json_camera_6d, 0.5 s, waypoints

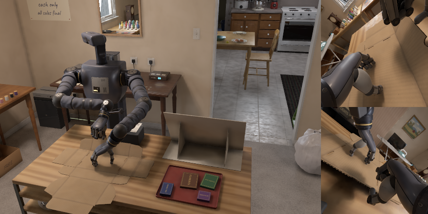R -342 197 1652, -5 99 14, -26 13 -96, 12, tips 15 16 107, 20 42 63, 6 44 74, -10 41 66, -21 39 59. L -303 295 1550, 2 91 41, 100 -2 -1, 66, tips 13 -6 123, 20 -90 125, 3 -84 125, -12 -86 122, -27 -88 109. Base. Camera 945, -3 -90 -43
{"right": {"position": [-0.342, 0.197, 1.652], "rotation": [0.963, 0.090, -0.254, -0.264, 0.125, -0.956], "gripper": 0.012, "thumb": [0.015, 0.016, 0.107], "index": [0.020, 0.042, 0.063], "middle": [0.006, 0.044, 0.074], "ring": [-0.010, 0.041, 0.066], "little": [-0.021, 0.039, 0.059]}, "left": {"position": [-0.303, 0.295, 1.550], "rotation": [-0.001, -0.411, 0.912, 1.000, -0.017, -0.007], "gripper": 0.066, "thumb": [0.013, -0.006, 0.123], "index": [0.020, -0.090, 0.125], "middle": [0.003, -0.084, 0.125], "ring": [-0.012, -0.086, 0.122], "little": [-0.027, -0.088, 0.109]}, "base": [0.000, 0.000, 0.000]}

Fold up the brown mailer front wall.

{"right": {"position": [-0.375, 0.234, 1.602], "rotation": [0.960, 0.098, -0.262, -0.273, 0.125, -0.954], "gripper": 0.009, "thumb": [0.016, 0.019, 0.106], "index": [0.020, 0.042, 0.063], "middle": [0.006, 0.044, 0.074], "ring": [-0.010, 0.041, 0.066], "little": [-0.021, 0.039, 0.060]}, "left": {"position": [-0.299, 0.321, 1.561], "rotation": [0.007, -0.434, 0.901, 1.000, -0.021, -0.017], "gripper": 0.051, "thumb": [0.015, -0.010, 0.125], "index": [0.021, -0.086, 0.126], "middle": [0.004, -0.085, 0.125], "ring": [-0.012, -0.086, 0.122], "little": [-0.027, -0.089, 0.110]}, "base": [0.000, 0.000, 0.000]}
